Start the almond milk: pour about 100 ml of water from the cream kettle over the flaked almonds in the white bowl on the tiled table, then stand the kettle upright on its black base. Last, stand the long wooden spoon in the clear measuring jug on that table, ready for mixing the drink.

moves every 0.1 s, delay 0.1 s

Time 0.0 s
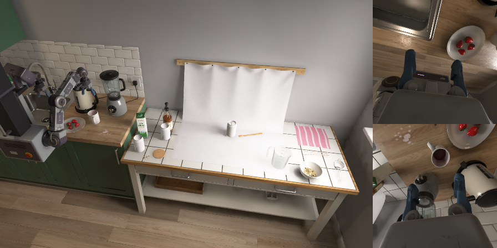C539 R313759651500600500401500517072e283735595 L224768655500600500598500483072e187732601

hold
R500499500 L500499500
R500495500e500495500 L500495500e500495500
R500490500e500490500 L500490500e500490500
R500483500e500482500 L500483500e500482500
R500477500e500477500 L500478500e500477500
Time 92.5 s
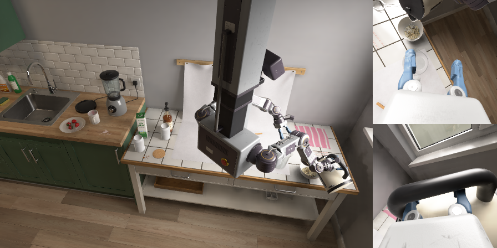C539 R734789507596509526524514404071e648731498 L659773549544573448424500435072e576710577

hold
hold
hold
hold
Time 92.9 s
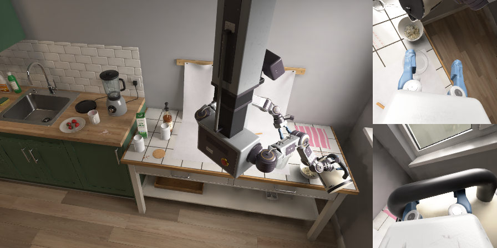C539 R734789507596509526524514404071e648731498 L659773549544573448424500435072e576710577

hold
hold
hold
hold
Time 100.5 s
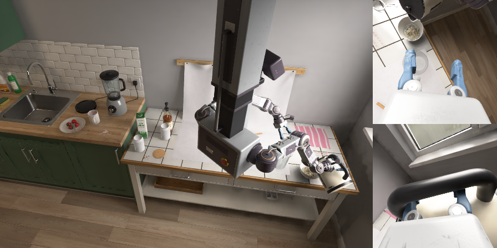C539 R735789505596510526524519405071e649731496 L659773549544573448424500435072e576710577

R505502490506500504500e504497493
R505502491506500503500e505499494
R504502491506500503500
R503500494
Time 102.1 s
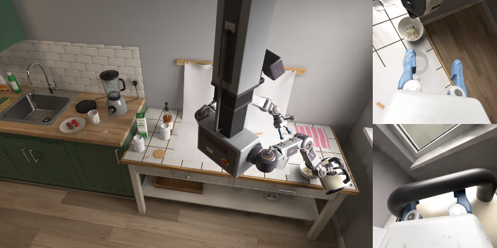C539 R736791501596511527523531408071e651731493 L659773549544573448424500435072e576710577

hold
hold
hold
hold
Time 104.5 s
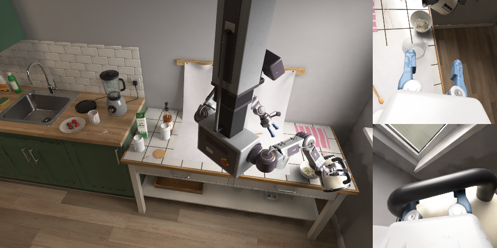C539 R737789498594516530518552416071e653726491 L637767552564570468455501411072e554691586

R499499502512500507500 L459488506499478498500
R499499503512499507500 L462489506499480498500
R499498503513499507500 L469491505499483499500
R500497503513499507500 L476493504499487499500
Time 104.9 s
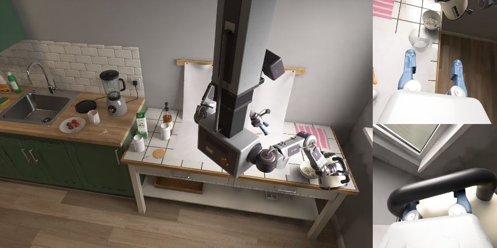C539 R737790499593518533514564424071e653725490 L624763554572567483477500403072e545684585

R500496502514500507500 L486496502
R500495501513500507500 L494498501500496499500
R501493500514500507500 L499499501500498500500
R501491500513499506500
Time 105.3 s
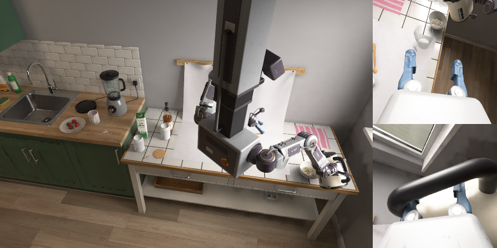C539 R736790499592519535510575434070e654724488 L619762555574567490486500401072e542682584

R502488499513499506500 L501500500
R502486498513499505500
R503485498513500505500
R502486498513500505500e502489491
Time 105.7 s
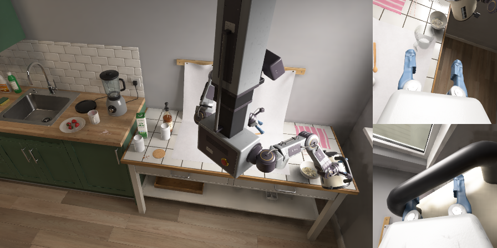C539 R736787499590519539506583445070e654722487 L619762555574567490487500401072e542682584

R502485498513500505500
R502484498513500505500
R502483498514500505500
R502482499515500506500
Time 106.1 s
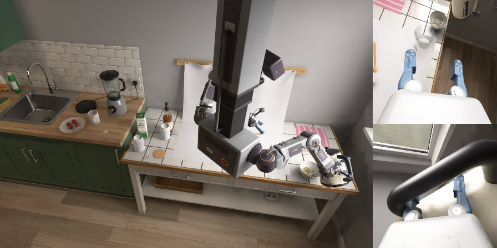C539 R737783498589518541502590457070e655719484 L619762555574567490487500401072e542682584

R502482500516500506500
R501480501516500506500
R499479503516499506500
R495478506516498507500
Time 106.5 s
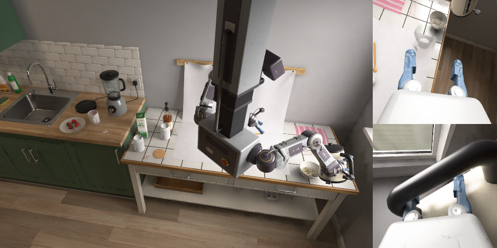C539 R737778498588516544496596473070e655715482 L619762555574567490487500401072e542682584

R487477512516497507500
R479477519515496507500
R469477527514495506500
R463478532512493506500e485476512
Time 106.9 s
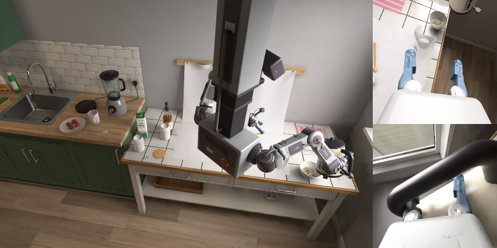C539 R733772501586515549490599486070e653711483 L619762555574567490487500401072e542682584

R458480536510492505500
R456481537508492504500
R454483538507492503500
R454484539507492503500
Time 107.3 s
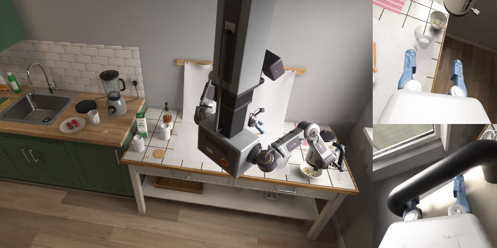C539 R719765512580514558486599495070e646702490 L619762555574567490487500401072e542682584

R453485539506492504500
R453484539506491504500e477483516
R453485538506491504500
R453485538506491504500
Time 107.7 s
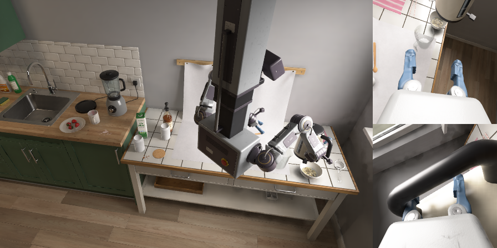C539 R706762523575514564484599498070e640698495 L619762555574567490487500401072e542682584

R454485538506491504500
R455485537506492504500
R461487532505493504500
R468490526505494503500
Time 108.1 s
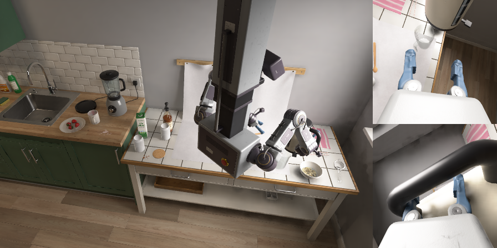C539 R689757536568512572482598501070e630692499 L619762555574567490487500401072e542682584

R480493517
hold
hold
hold
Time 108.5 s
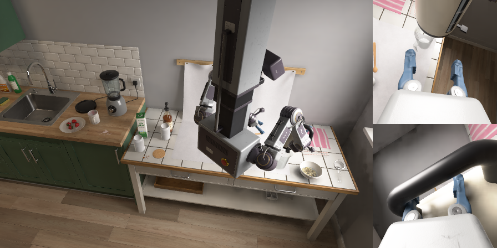C539 R683755541565511575481598502070e628691500 L619762555574567490487500401072e542682584

hold
hold
hold
hold
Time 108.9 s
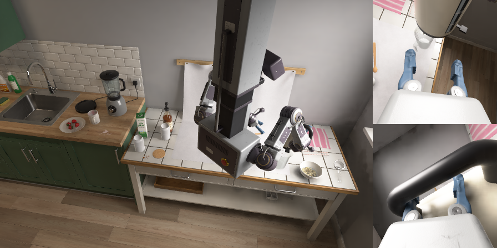C539 R683755541565510575481598502070e628691500 L619762555574567490487500401072e542682584

B499501500
B498503500
B497504501
B496505501
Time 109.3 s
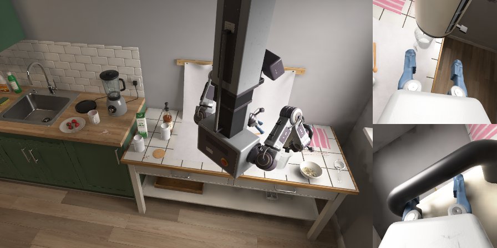C539 R682755541565510575481598502070e627691500 L618762555574567490487500401072e541682584

B496506501
B495507501
B495508502
B494508502
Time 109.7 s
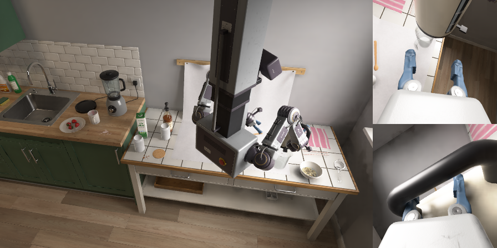C539 R679755543565510576481598502070e625691501 L616762556574567490487500401072e539682585

B494509501
B493509501
B494509501
B494508502
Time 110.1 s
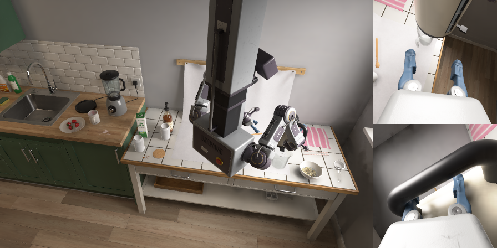C539 R675755544564510576481598502070e620691502 L611762558574567491488500401072e534682586

B495507501
B495507501
B495506501
B496505501
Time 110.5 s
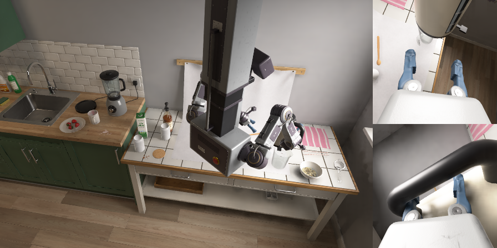C539 R670755546564510576481598502070e616691504 L607762559574567491488500401072e529682587

B497503501
hold
B500501500
B500501500
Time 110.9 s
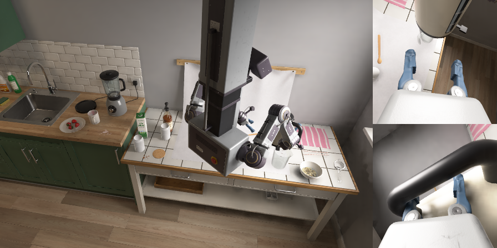C539 R669755546564511576481598502070e614691504 L605762559574567491488500401072e528682587

B499502500
B497503501
B496505501
B496506501
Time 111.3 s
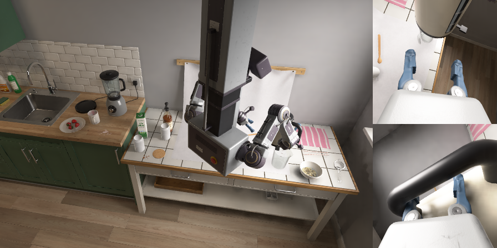C539 R668755547564510576481598502070e613691504 L604762559574567491488500401072e526682587

B495507501
B494508501
B494508501
B494509501
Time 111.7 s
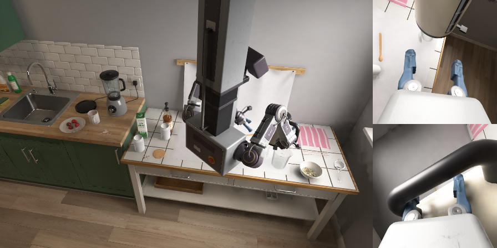C539 R664755548564510576481598502070e610691505 L601762560574567491489500401072e523682588

B494509502
B494509502
B494508502
B494507501
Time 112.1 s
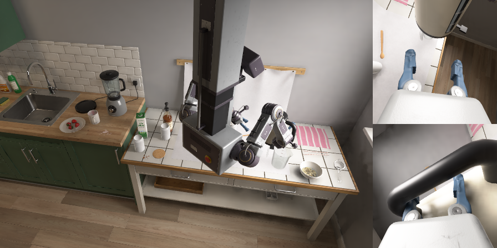C539 R660755549563511577481598502070e606691507 L596762562574567492489500401072e518682589

B495507501
B496506501
B497505501
B497503500
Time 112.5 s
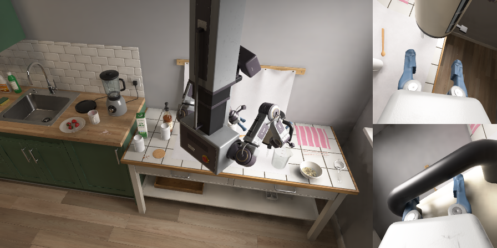C539 R656755551563510577481598502070e602691508 L592762563574567492489500401072e514682590

hold
B499501500
hold
B499502501
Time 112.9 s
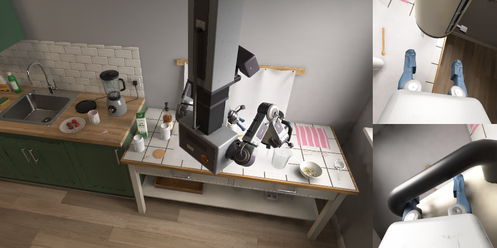C539 R655755551563511577481598502070e601691508 L591762563574567492489500401072e513682590

B498504501
B496505501
B495506501
B495507501
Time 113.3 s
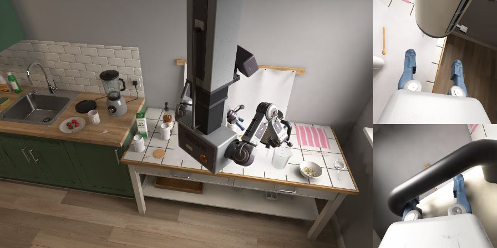C539 R653755552563510577481598502070e599691509 L589762564574567492490500401072e511682590

B495508501
B494508501
B494508502
B494509502
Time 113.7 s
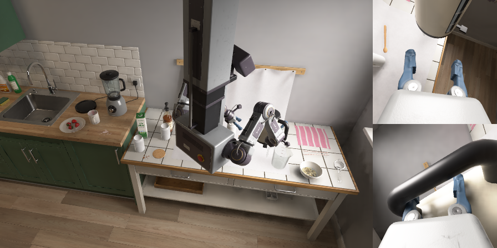C539 R649755553562510577481598502070e595691510 L585762565574567492490500401072e506682591

B494509501
B494508501
B494507501
B495507501
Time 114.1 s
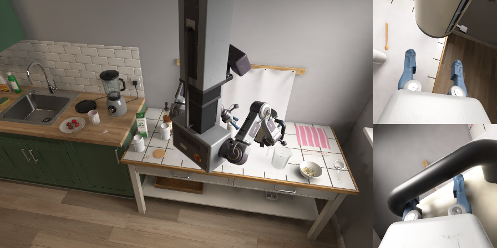C539 R645755554562510578481598502070e592691511 L581762566574567493490500400072e503682592

B496506501
B497505501
B497503501
hold
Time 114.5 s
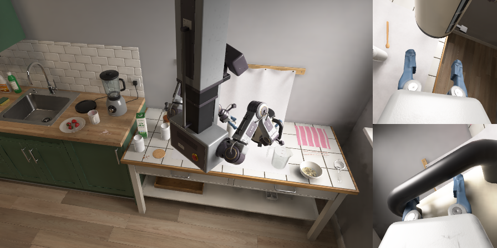C539 R641755555562510578481598502070e588691512 L578762567574567493491500400072e499682592

B499501500
hold
B499503500
B497504501
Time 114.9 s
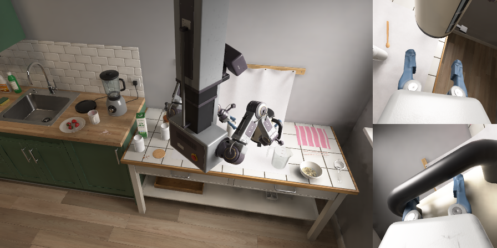C539 R641755555562510578481598502070e588691512 L577762567574567493491500400072e499682592

B496505501
B496506501
B495507501
B494508502
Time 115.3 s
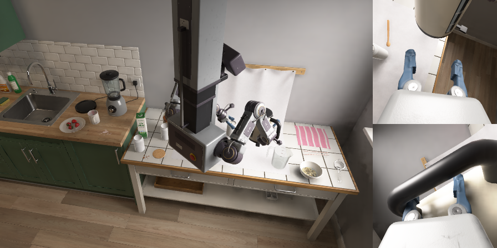C539 R638755556562510578481598502070e585691513 L574762567574567493491500400072e495682593

B494508502
B494508501
B494509501
B494509501
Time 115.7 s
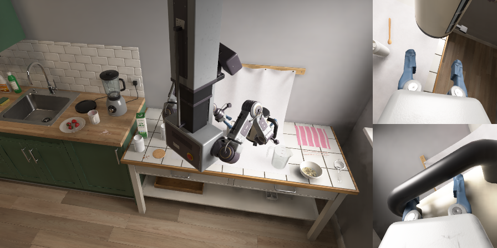C539 R634755557561511578481598501070e582691514 L570762568574567493491500400072e492682593

B494508502
B494507501
B495507501
B496506501
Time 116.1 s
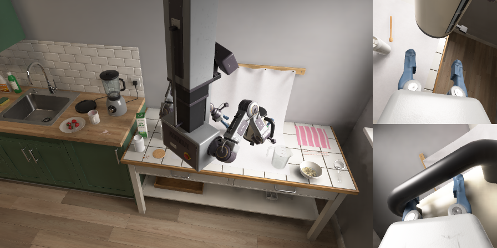C539 R629755559561510578481598501070e576691515 L565762569574567494492500400072e487682594

B497505501
B498503501
B499502500
hold
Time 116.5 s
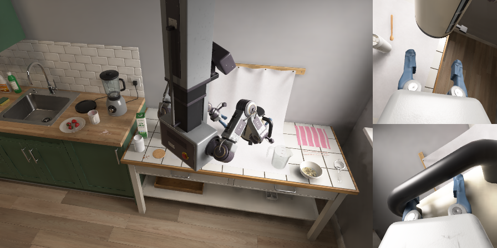C539 R627755560561511579481598501070e575691515 L563762570574567494492500400072e485682595

B499501500
B498502501
B497504501
B496505501
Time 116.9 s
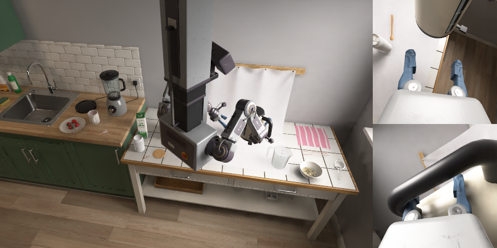C539 R626755560561510579481598501070e574691516 L562762570574567494492500400072e483682595

B495506501
B495507501
B495508501
B494508501
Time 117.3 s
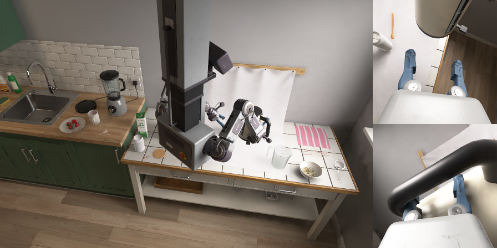C539 R623755561561511579481598501070e570691517 L559762571574567494492500400072e480682596

B494508502
B493509502
B494509501
B494508501
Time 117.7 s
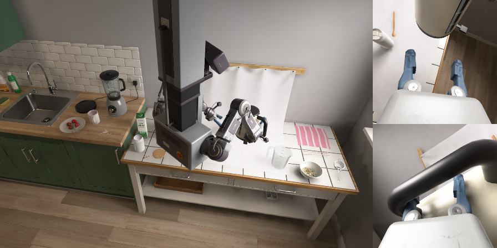C539 R618755562560510579481598501070e566691518 L554762572574567495493500400072e475682596

B495507501
B495507501
B496506501
B497504501
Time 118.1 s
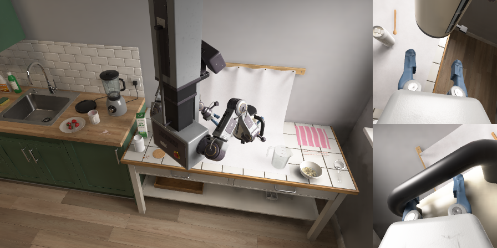C539 R615755563560511579481598501070e563691518 L551762573574567495493500400072e472682597

B498503501
hold
hold
B499501500
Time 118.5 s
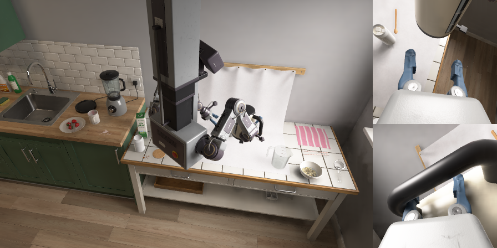C539 R613755564560510579481598501070e561691519 L549762573574567495493500400072e470682597

B498502500
B497504501
B496505501
B495507501
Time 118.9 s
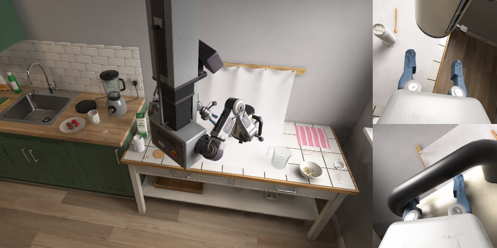C539 R612755564560511579481598501070e560691519 L548762573574567495493500400072e469682597

B495507501
B494508501
B494508501
B494509502
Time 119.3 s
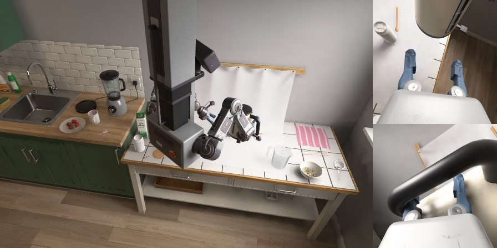C539 R608755565560510580481598501070e556691520 L544762574574567495494500400072e464682598

B494509502
B494509502
B494508501
B494507501
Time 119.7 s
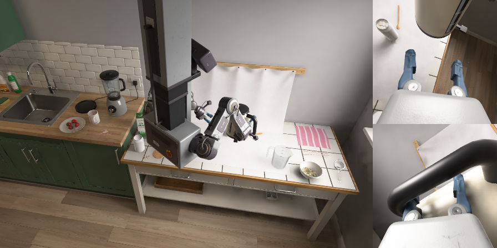C539 R603755567559511580481598501070e551691521 L539762576574567496494500400072e459682599

B495506501
B496505501
B497504501
B498503500
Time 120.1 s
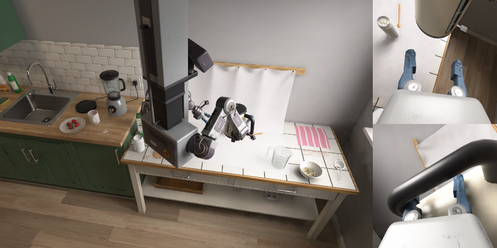C539 R600755567559510580481598501070e548691522 L536762576574567496494500400072e456682599

hold
B500501500
B499502501
B498503501
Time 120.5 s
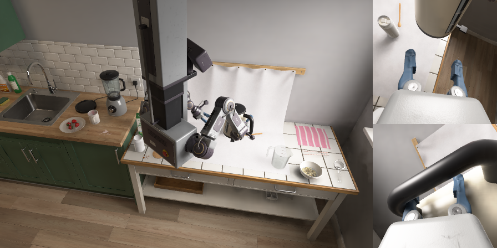C539 R599755567559510580481598501070e548691522 L535762576574567496495500400072e456682599

B497504501
R500498500501500503500 B496505501
B495506501
B495507501
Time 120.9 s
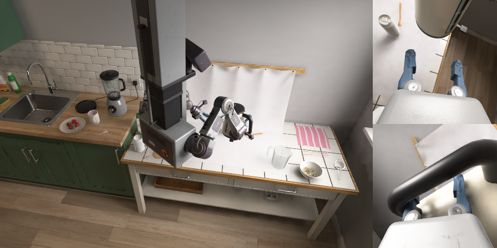C539 R597755568559511580481598501070e546691522 L533762577574567496495500400072e454682599

B494508501
R501497500 B494509501
B494509501
B494509502
